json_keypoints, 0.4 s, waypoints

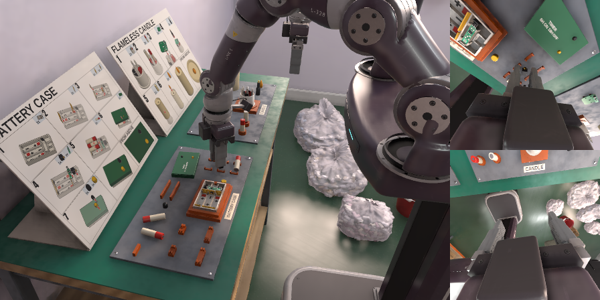R 276 -309 999, 0 0 -100, 0 -100 0, 94. L 450 -15 837, 0 0 -100, 57 -82 0, 22. Camera 295 755 1418, 14 -80 -58, -98 -18 0
{"right": {"points": [276.1, -308.9, 1118.5, 275.9, -251.7, 998.6, 275.9, -365.7, 998.4]}, "left": {"points": [450.3, -14.7, 956.6, 462.1, -32.1, 836.6, 438.4, 2.2, 836.5]}}

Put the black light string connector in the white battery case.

{"right": {"points": [276.0, -309.0, 1118.5, 275.9, -251.8, 998.7, 275.7, -365.8, 998.4]}, "left": {"points": [449.9, -15.0, 949.5, 461.7, -32.2, 829.5, 437.7, 1.9, 829.5]}}
